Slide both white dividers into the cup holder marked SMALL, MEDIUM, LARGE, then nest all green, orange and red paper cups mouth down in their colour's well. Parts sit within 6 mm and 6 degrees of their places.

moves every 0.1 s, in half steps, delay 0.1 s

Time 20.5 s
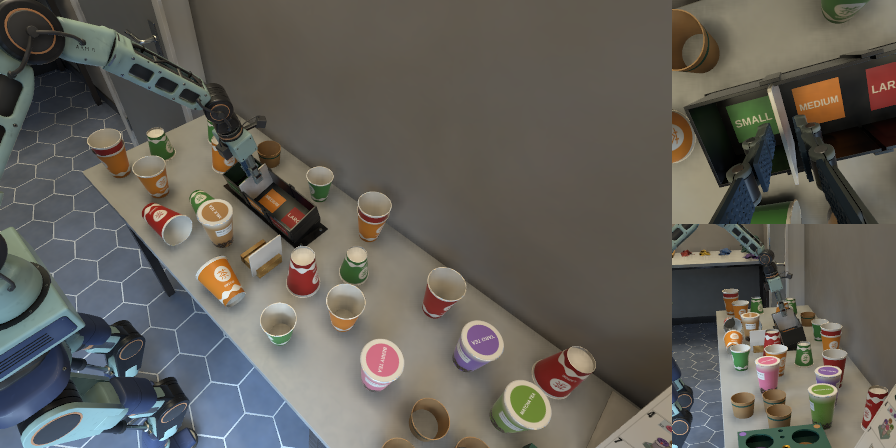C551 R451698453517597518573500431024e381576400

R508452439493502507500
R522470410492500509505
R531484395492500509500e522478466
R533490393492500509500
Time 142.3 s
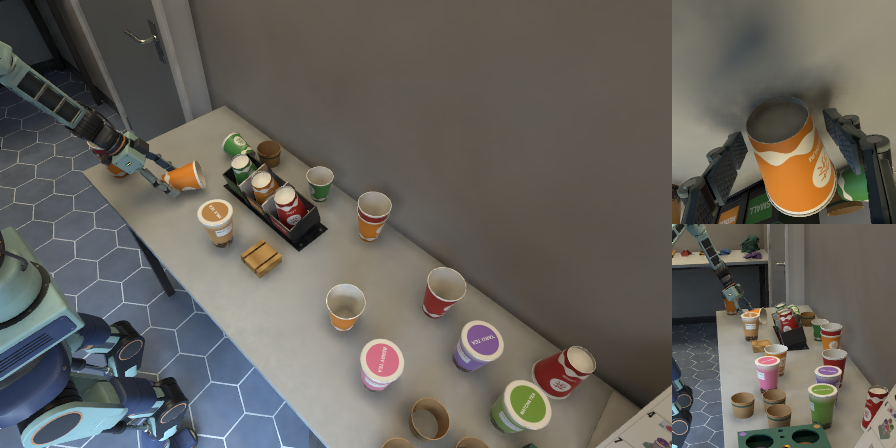C551 R386721463559579516473501596085e327591411

R494502500509500470503
R497500500507500476472
R499502499
R499504499
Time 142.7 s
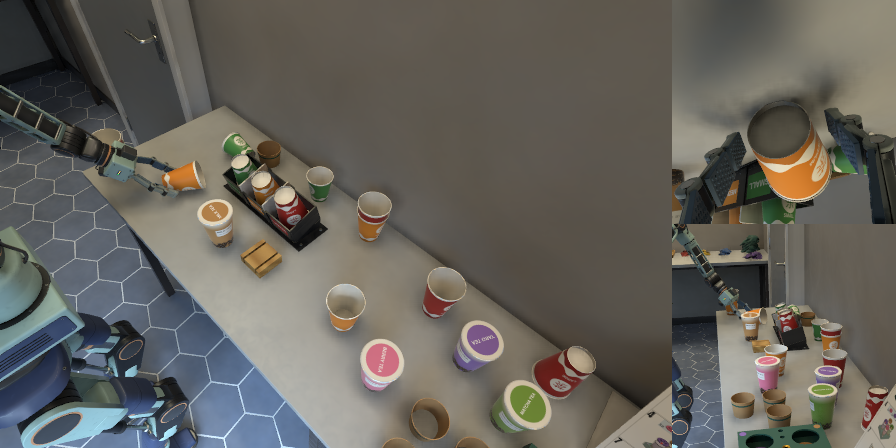C551 R385721464572566520473501596088e315599409

hold
hold
hold
hold
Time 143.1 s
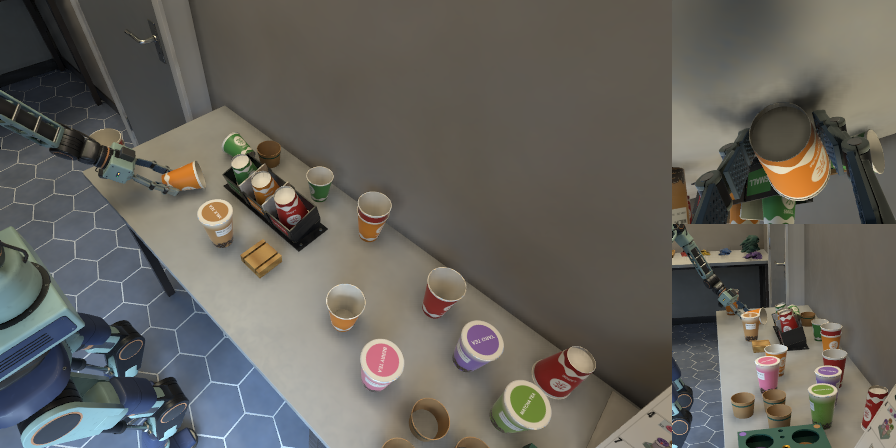C551 R385722463573565520473501596064e313600409

hold
hold
hold
R500490500
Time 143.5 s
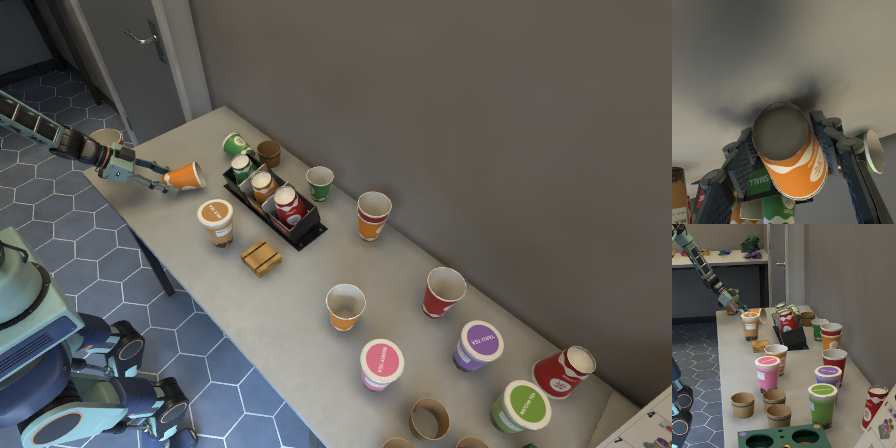C551 R385722463573565520473501596059e313600409

R500474500501500501500
R506444500504502510500
R511420497508502521500
R522408491512502528500
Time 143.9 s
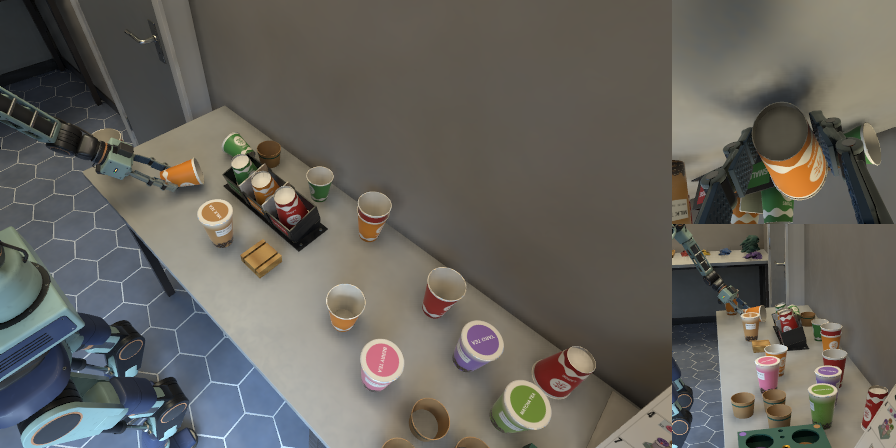C551 R385713463570568521473497596058e319587405

R532406487512504531500
R543408483512506534500
R551416482511506535500
R553426479511506535500
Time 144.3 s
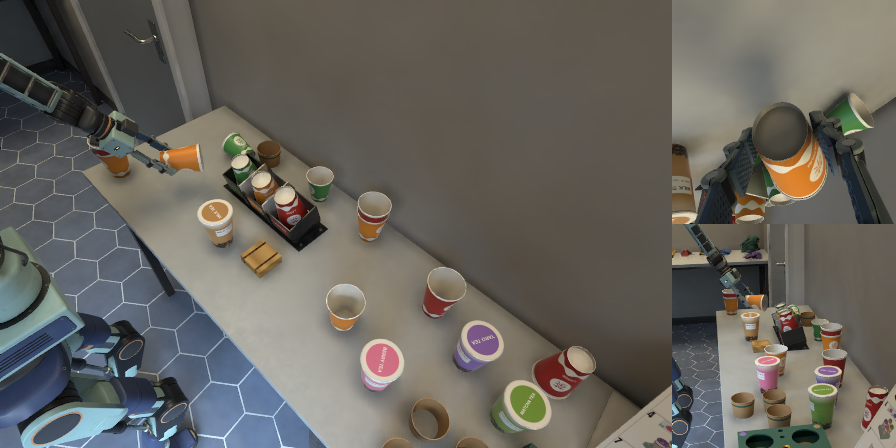C551 R393693460552581527479482596058e340563391

R556432479509506534500
R553442482508506530500
R546454483508504527500
R542460485508504524500
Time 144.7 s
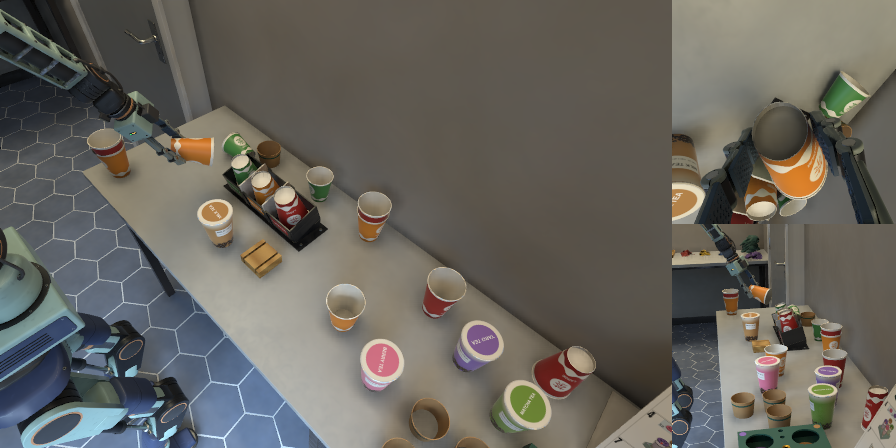C551 R404679456533589531489471595058e364552374

R543464483506504522500
R549464483506504525500e555492453
R553462482506506528500
R559462479506506534500
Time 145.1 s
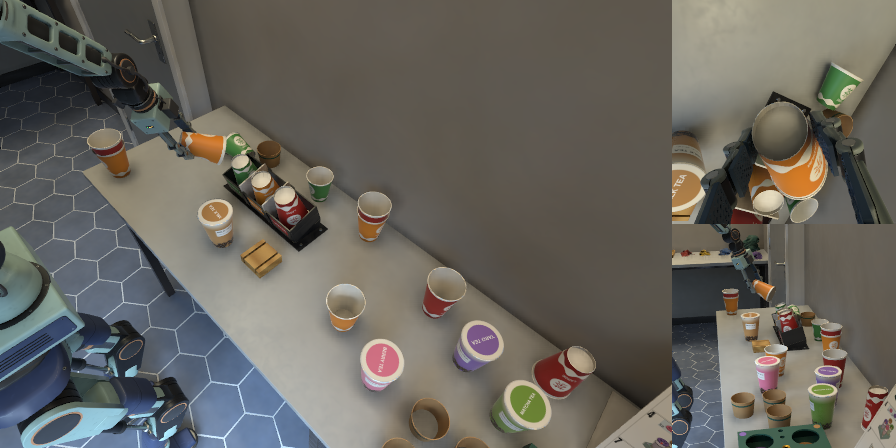C551 R414671452518592535498464593058e376550364

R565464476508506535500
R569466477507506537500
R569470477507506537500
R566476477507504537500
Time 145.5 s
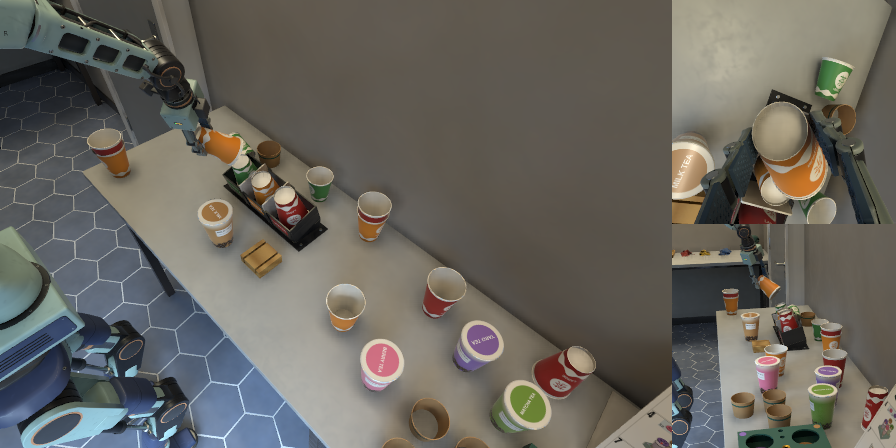C551 R427662447495592540513461591058e390553357

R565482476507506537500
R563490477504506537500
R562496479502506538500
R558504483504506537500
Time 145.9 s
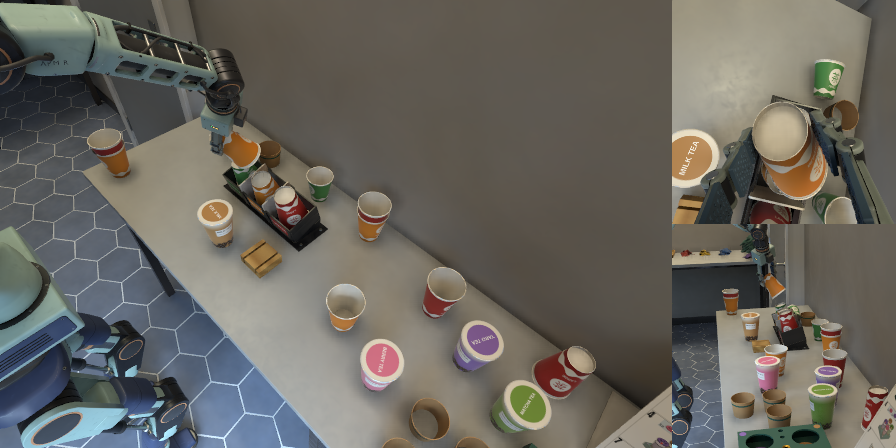C551 R440659442475586544525462589058e402559355

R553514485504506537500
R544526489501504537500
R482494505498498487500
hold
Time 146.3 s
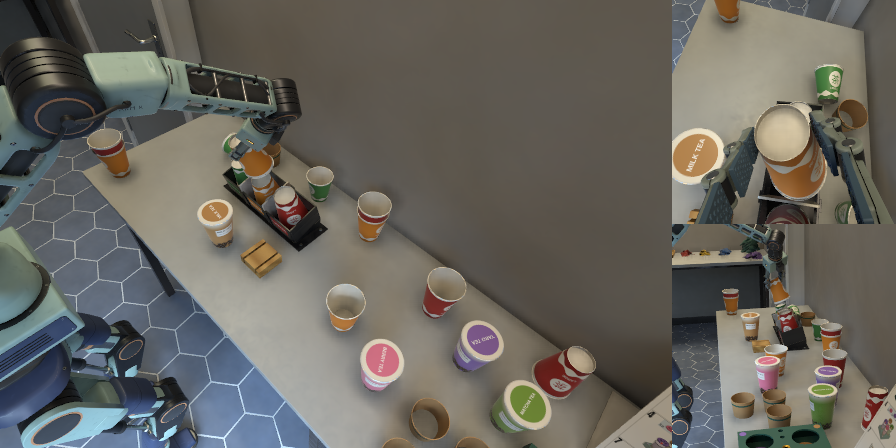C551 R451661439454575547539469587058e420574356

hold
hold
R507506501500500500500
hold
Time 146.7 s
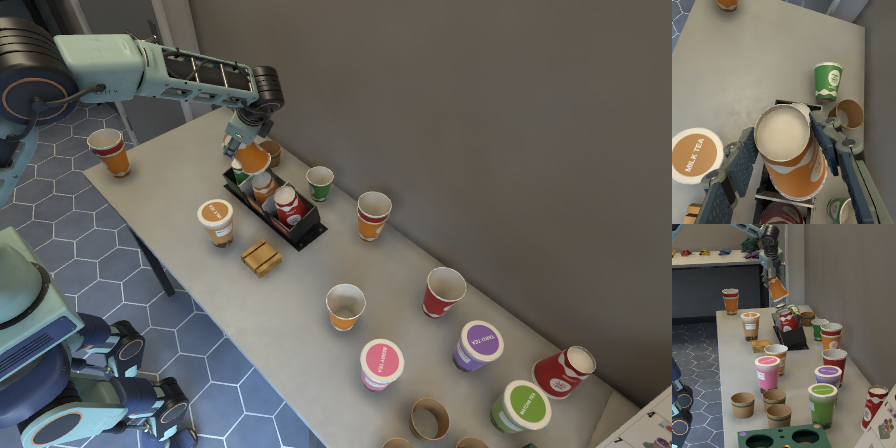C551 R447659440463581546534466588058e412566355

hold
hold
R500494500500500503500
R501488499500500506500
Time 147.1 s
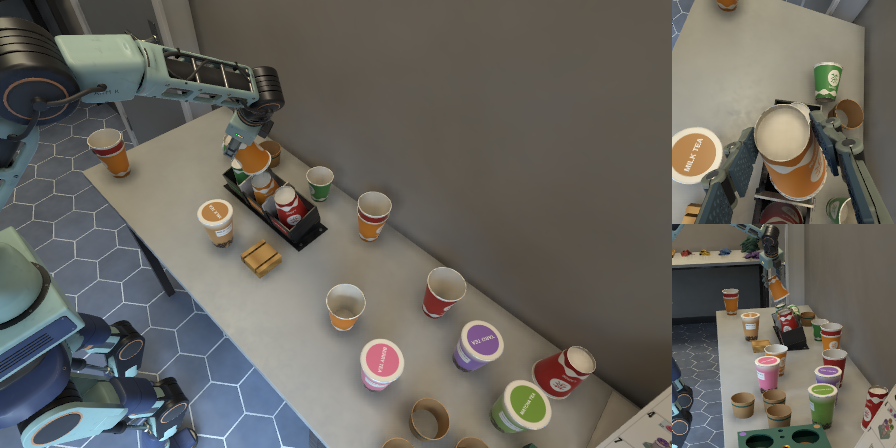C551 R447659440463581546533465588058e412566355

R514494494502502516500
R525508491502504527500
R531528491502506532500
R530542495502506530500
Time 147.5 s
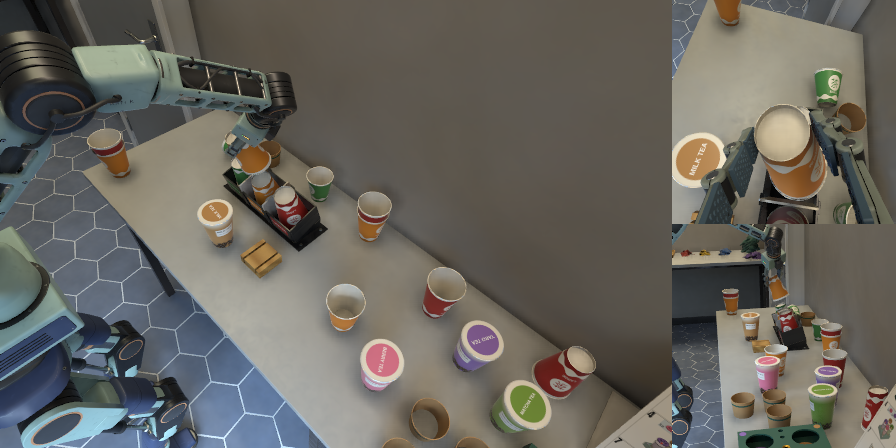C551 R449658439455576547538469587058e418571355

R521544498502502521500
R511536503500502511500
R504520504
R501504501500500500500
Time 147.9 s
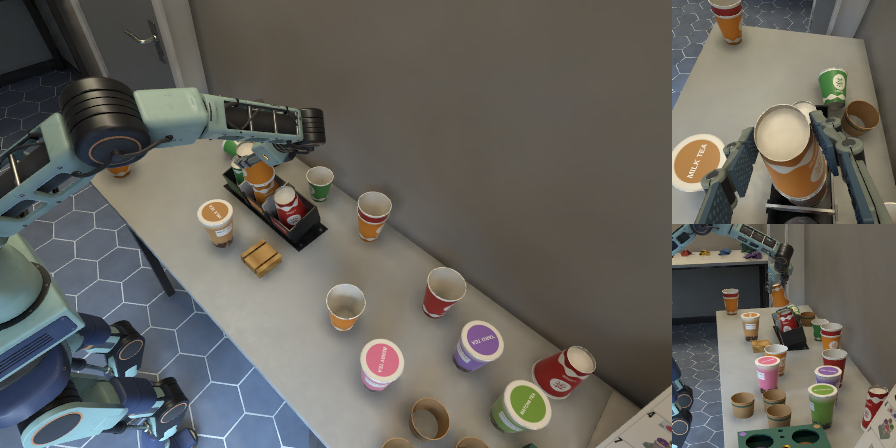C551 R454667438444566549546475585058e429585356

hold
hold
hold
hold
R504520504
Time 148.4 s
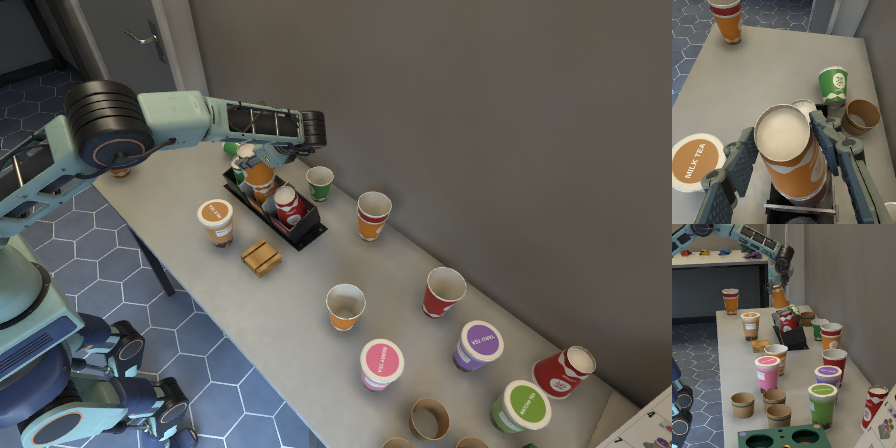C551 R454667438444566549546475585058e429585356

R512542508500496500500
R514564514499496499500
R516578515499496499500
R515580517
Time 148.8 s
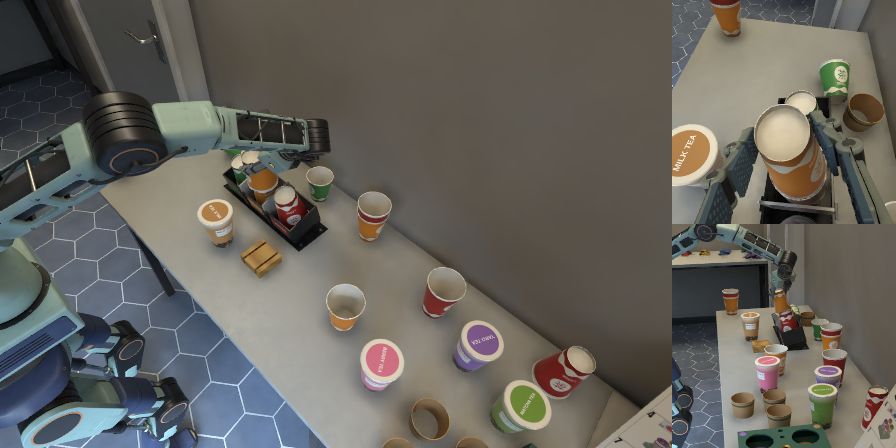C551 R456675440443567548544475586058e432592359

R513576515500500500506
R510560512
R509542508
R504526504
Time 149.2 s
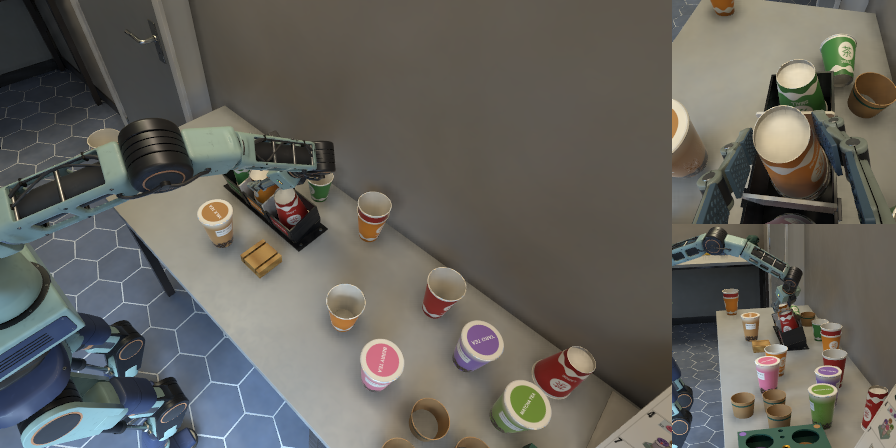C551 R459691443442567547543476587064e436605364

R503514503
R501506501
R501504501500502497513
hold
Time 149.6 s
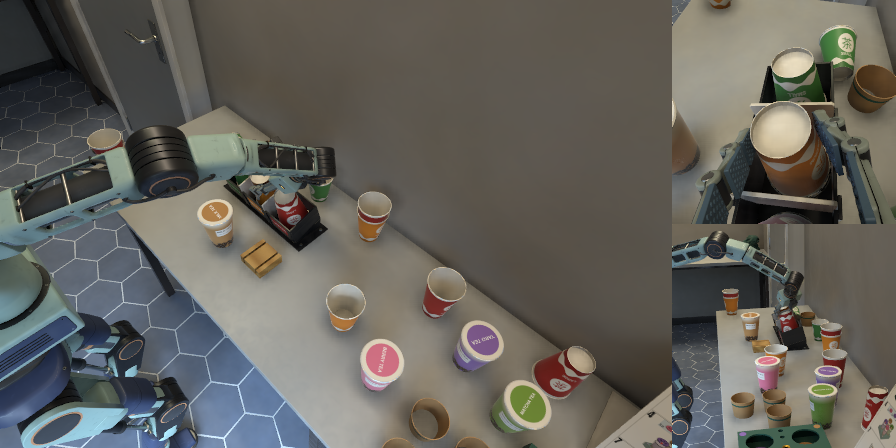C551 R460695444442567547543476587064e437608364

R501502499500500500500
hold
hold
hold
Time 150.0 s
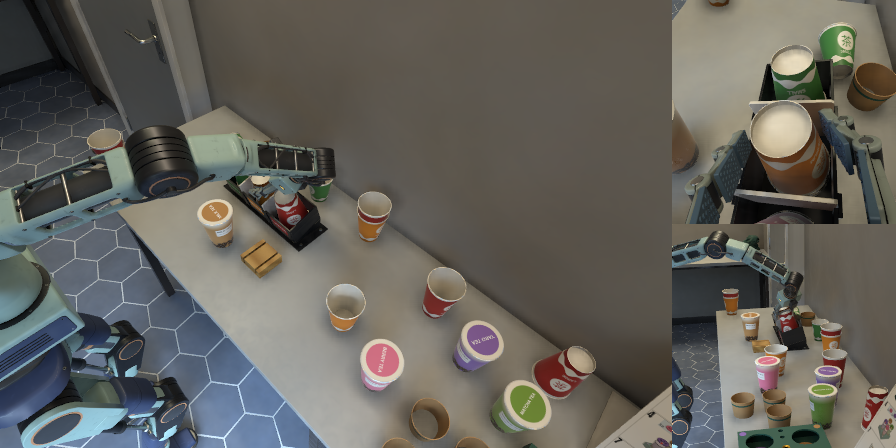C551 R460696444443567547543475587077e437608364

hold
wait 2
R504484496
R507466490
R505446483500500494500
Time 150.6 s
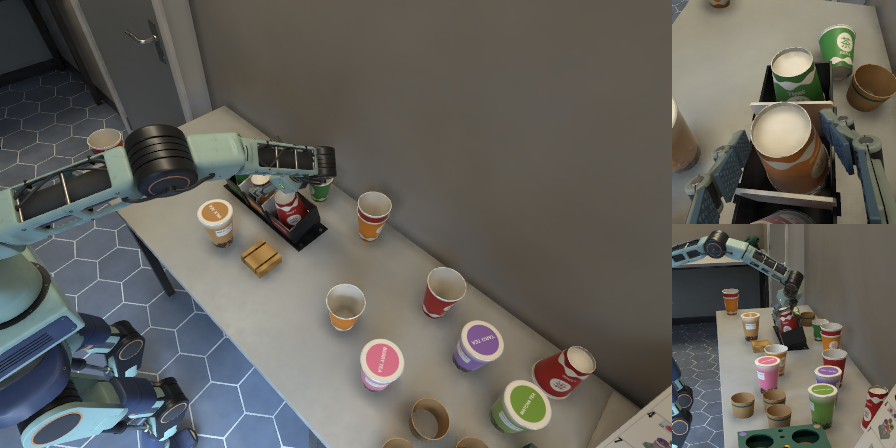C551 R461693443443567547543475587077e437607364

R497436483500500489500
R481442493499500477500
R460458504498498468500e439386492
R439468511496498463500e421384499
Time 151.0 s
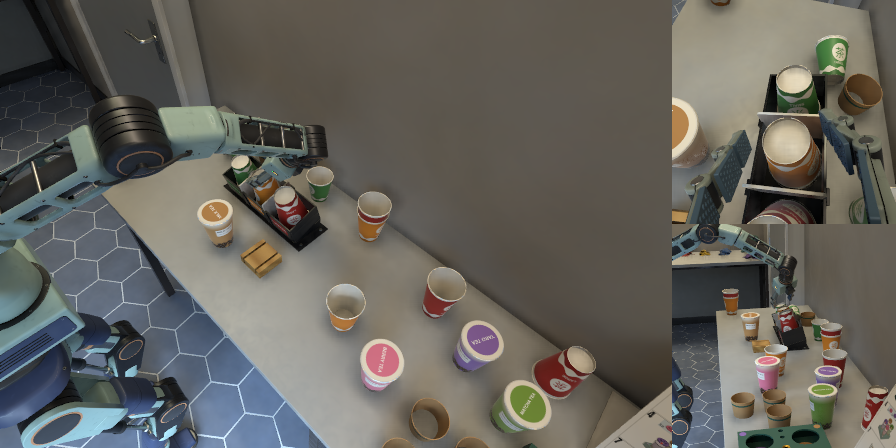C551 R458681441452574547540470587077e432592360

R424472516495500462503
R414476518495500462500
R409478521495498465507
R400482524494496466500
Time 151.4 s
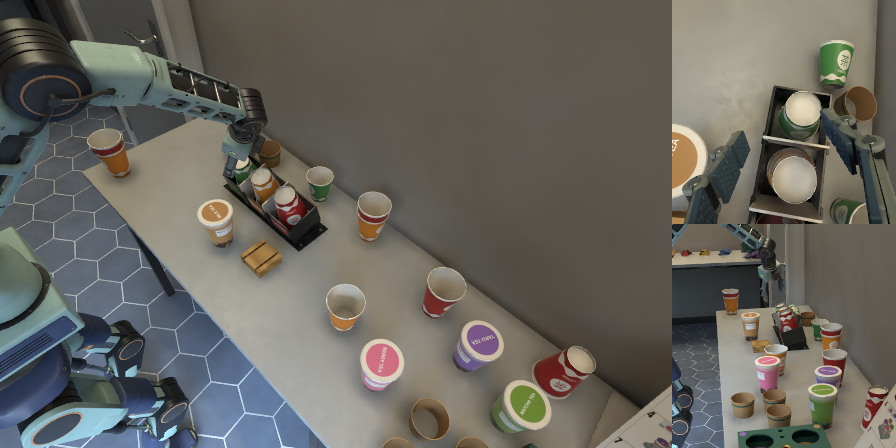C551 R439675446478587544528462588084e407564360

R397484524494498466503
R396486525494498466500
R400488524495498468504
R406492523495498470500
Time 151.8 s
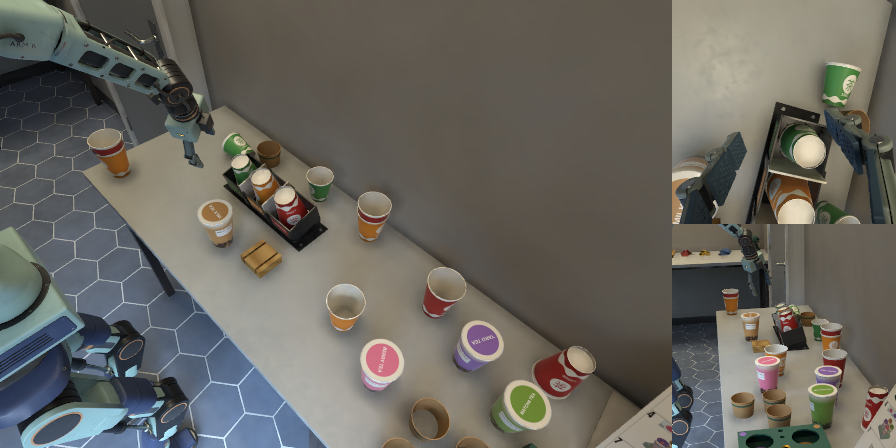C551 R416672451501592540517460590092e384552363

R410494522492498473503
R414494520494498475500e425488517
R417496520495498476504e434492514
R420496520494500478500e438498518
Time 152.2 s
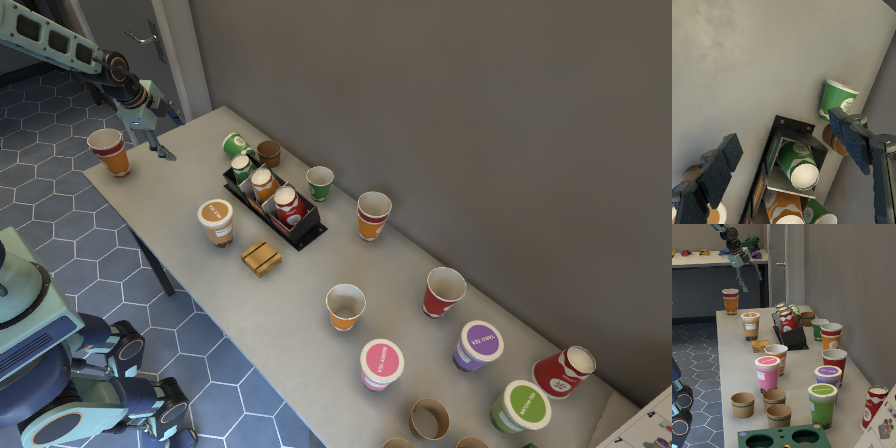C551 R398671456519591536507462592099e367549366

R414498520492500476504
R409500523494500472500
R400500526494498469503
R396500528494498469500
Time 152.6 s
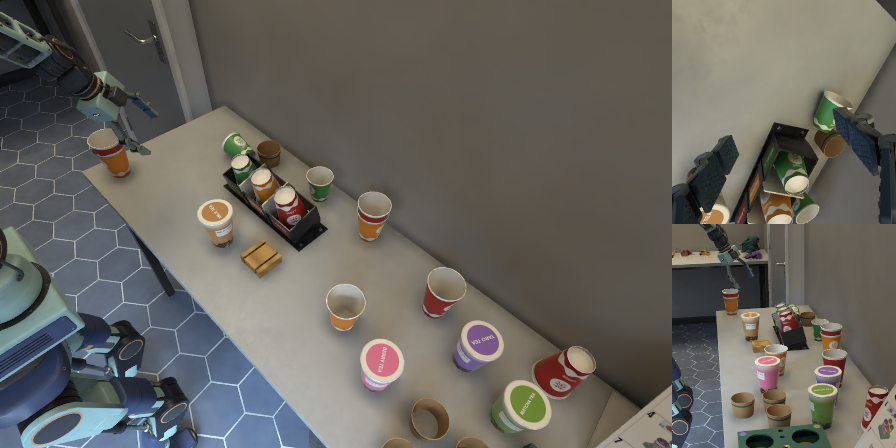C551 R379671461537587532499466594107e353551373

R395504527494500469504
R399508525492500468500
R396510528491498466500
R399514528491498466500
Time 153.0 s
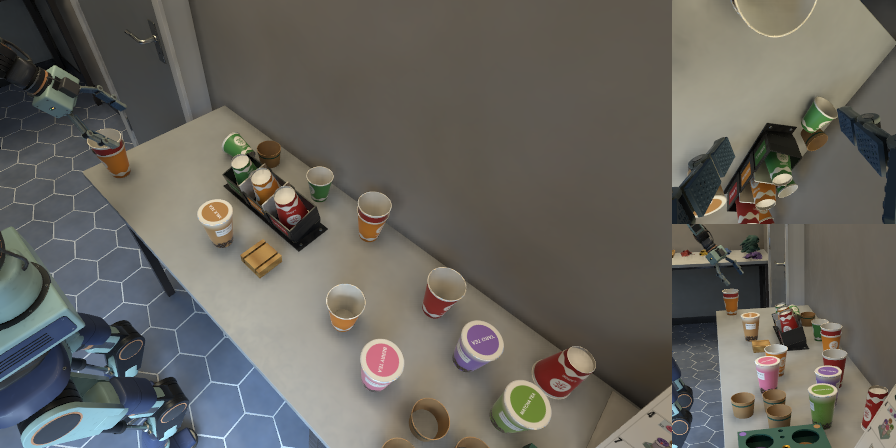C551 R356671467557577527491474596111e337560385

R400516526491500466503
R402522525489500465500
R407526525489500465500
R419534525489500465500
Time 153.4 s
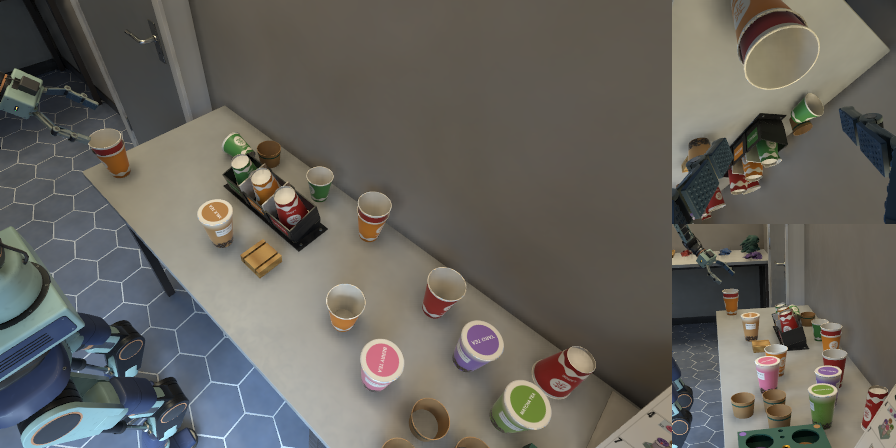C551 R337675472574564521486483598114e322573395

R433538521489500465500
R451548517488500466500
R468554513488500466500
R495546509492500476500
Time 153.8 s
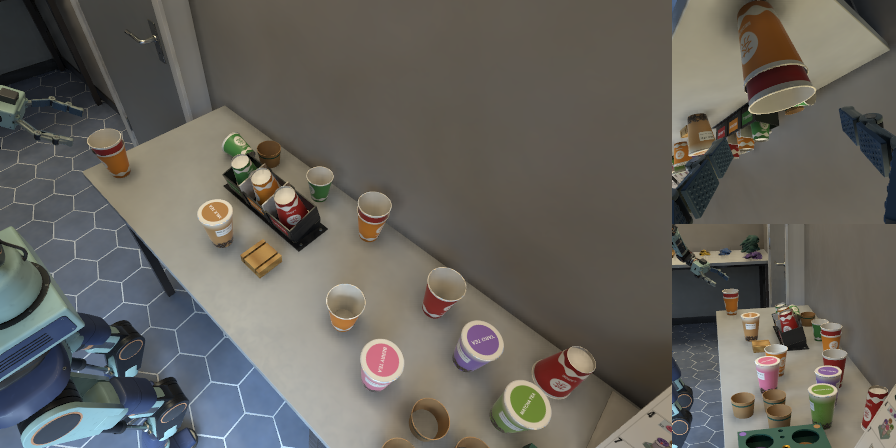C551 R323684477588545515485496599114e305601404

R511530505497498489500
R516514504498498496500
hold
hold
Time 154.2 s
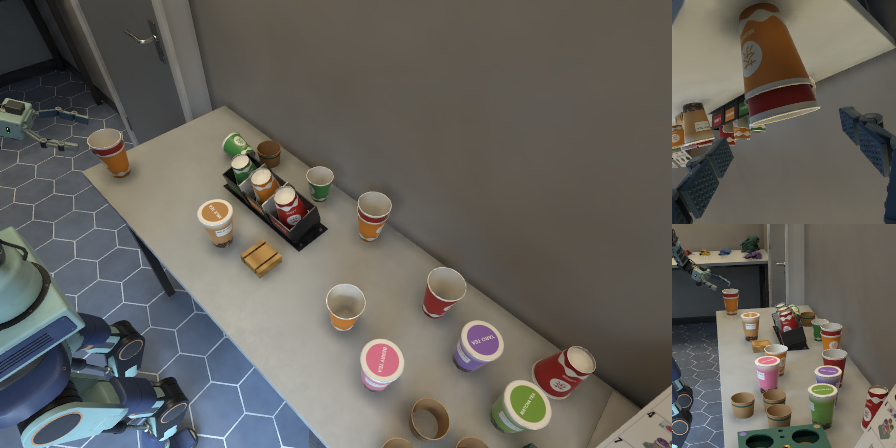C551 R325689478592537514484501599114e301615407

hold
hold
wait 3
R500502500
hold
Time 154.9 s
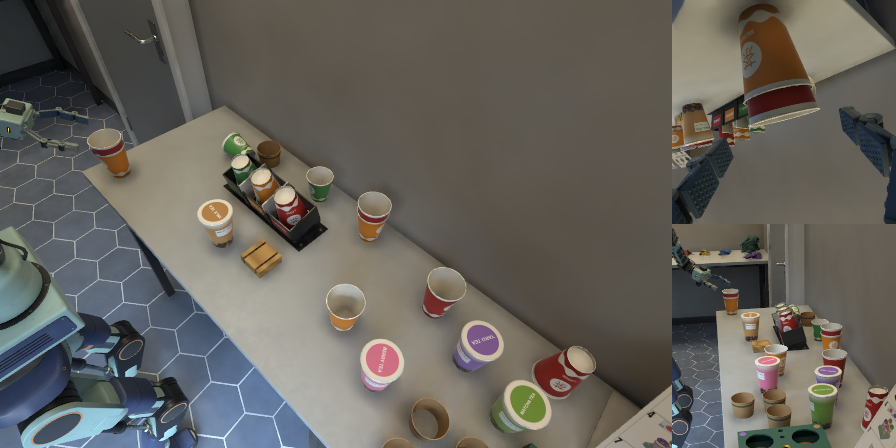C551 R325689478592537515484501599114e301615407

hold
hold
R523510505
R544520509
R560524510
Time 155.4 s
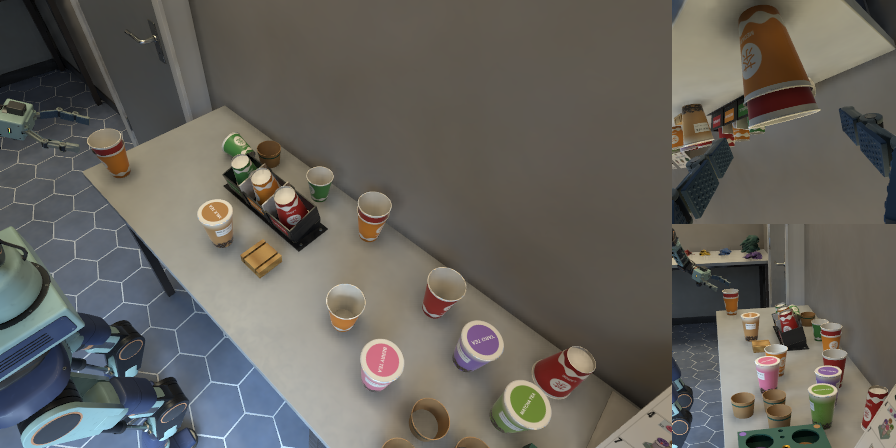C551 R326690478592537515484501599114e302614407

R557522510
R543516507
R524510504500500500467
R510504501
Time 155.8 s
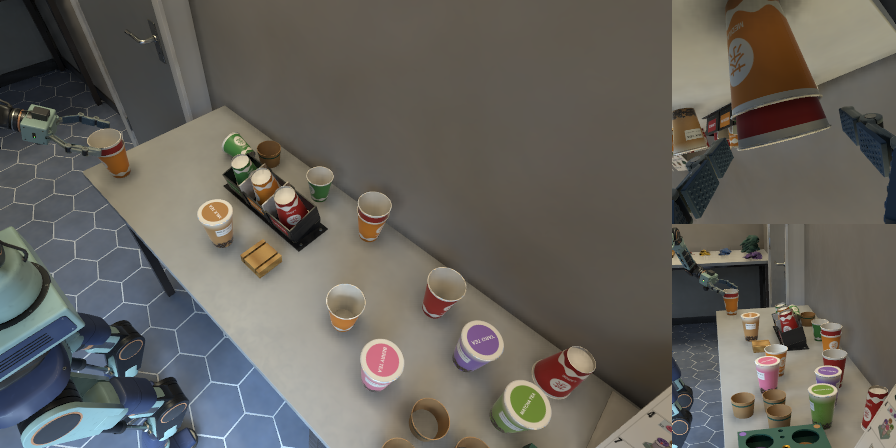C551 R338695480592537515484501599114e306613410

R504504501
hold
R500500500
hold
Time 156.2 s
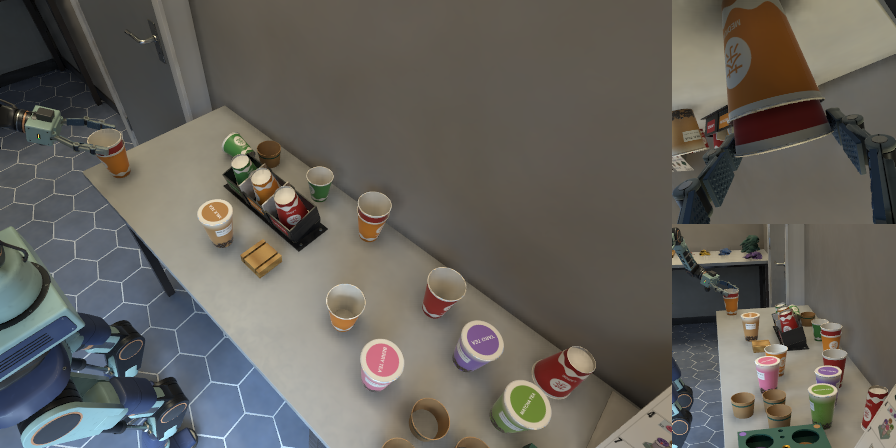C551 R339696480592537514484501599087e307613410

hold
hold
R500500500
hold
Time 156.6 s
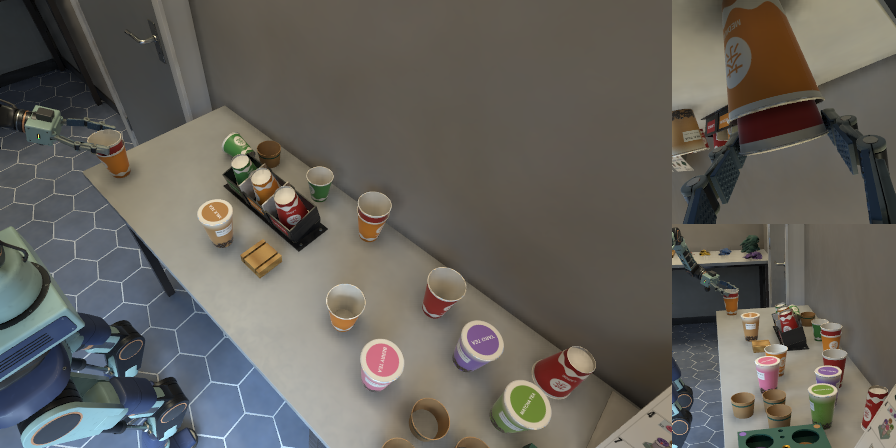C551 R339696480592537515484501599081e307613410

hold
R503488500
R503470500
R501440501
R500414500
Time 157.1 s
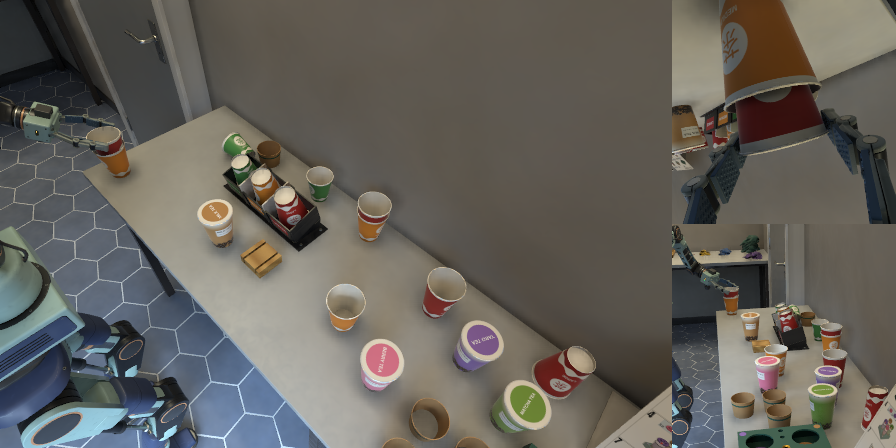C551 R340689480592537515484501599081e308608409

R500398500
R503396497
R514410491
R531432482500504500500
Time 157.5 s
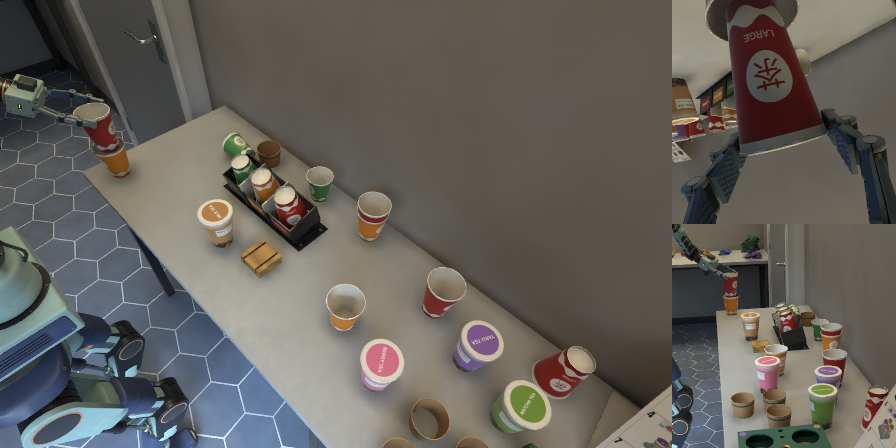C551 R340670480592537515484501599081e310596405

R559462465502514504500
R580494451500526508500
R589520447499534510500
R585540449499536507500
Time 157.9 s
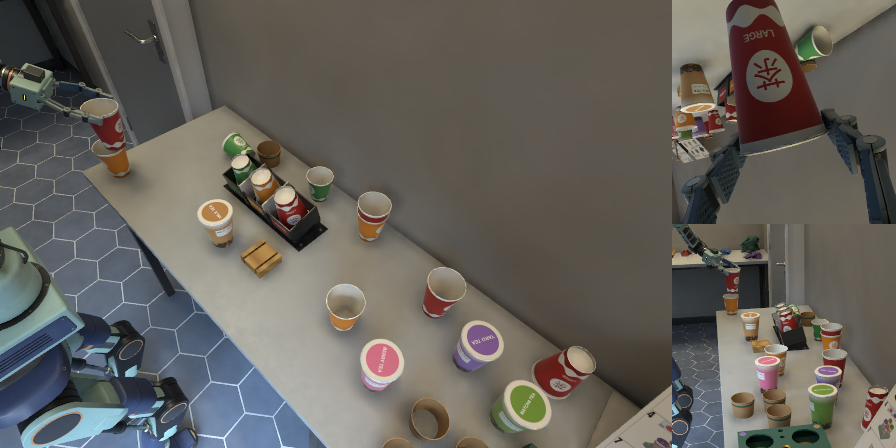C551 R356665470591542500500500600081e319584403

R578556450499534504500
R572566453500530503500
R563578460499522501500
R549584469499514501500e506540528
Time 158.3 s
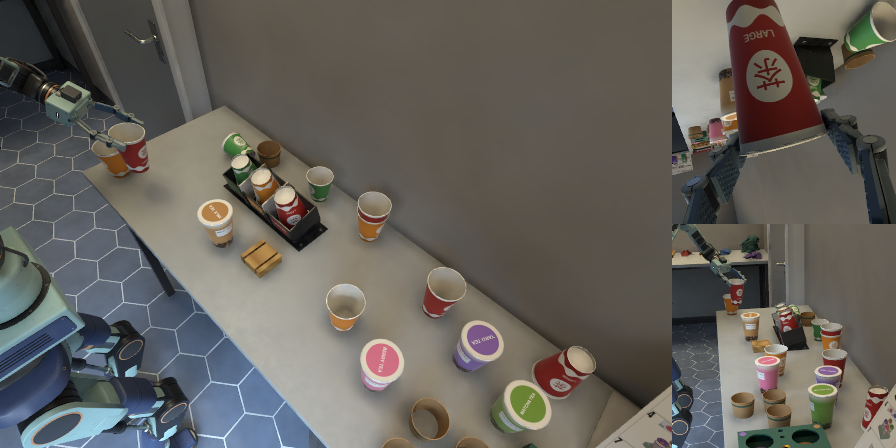C551 R371676460588544482520500598081e324587408

R533582479
R518574487
R508558494
R506542497500500503500
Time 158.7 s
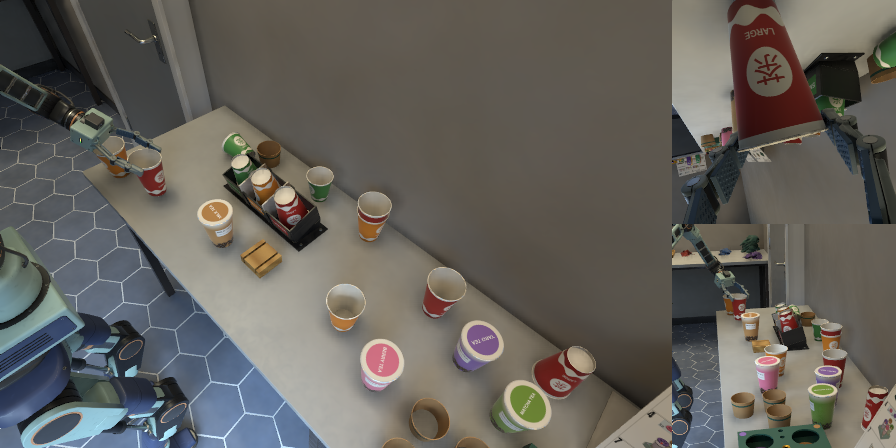C551 R377695456587544478524501597081e325598414

R514522497503500514500
R527510495506500525500
R535504492509500534500
R539504491509500537500
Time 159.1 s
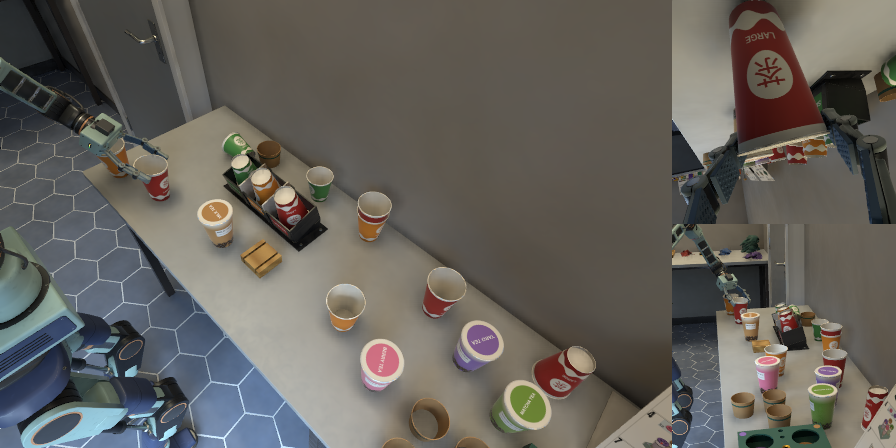C551 R382698455579558480524501597081e333590413

R539504491509500537500
R539506491508500538500
R538510492508500538500
R538512492509500537500
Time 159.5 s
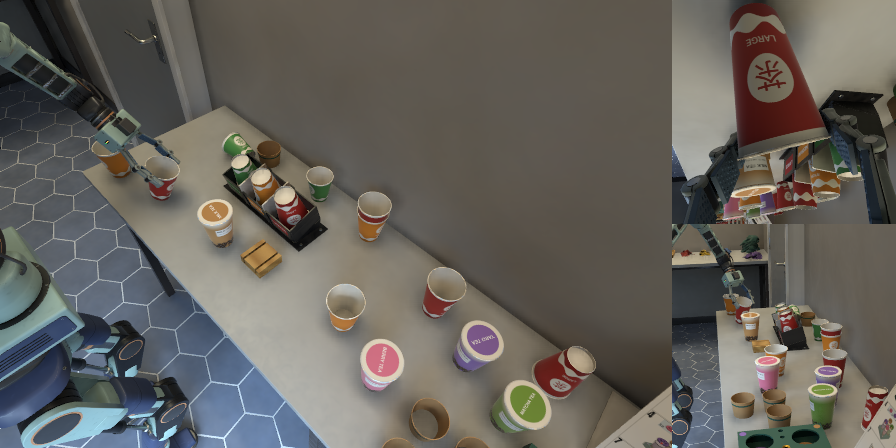C551 R391700453559579485524501597081e349577407

R537516491509500537500
R537518491508500538500
R535520492508500538500
R532524492509502537500
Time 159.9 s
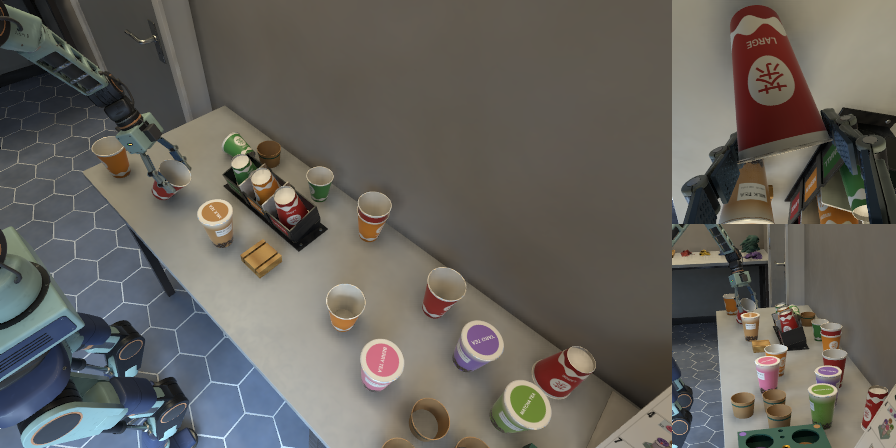C551 R399704450535593490524501597081e367571401

R531526491509502537500
R530528492509500537500
R528528494509500537500
R525530494508500538500
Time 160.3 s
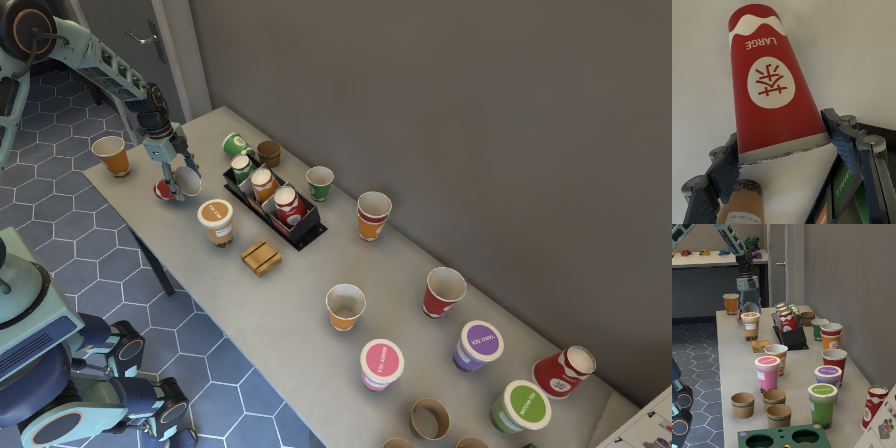C551 R405710449508600497524501597081e388573395

R524534495508500538500
R521534495509500537500
R514530497509500531500
R510524498508500524500
